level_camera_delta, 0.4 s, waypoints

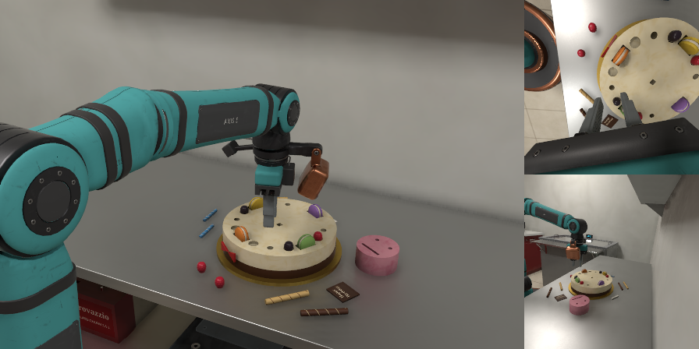R 22 551 979, 0 100 0, 14 0 99, 32. Camera 1489, 0 43 91, 100 -1 0

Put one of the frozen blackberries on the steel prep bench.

R538525499500485500500
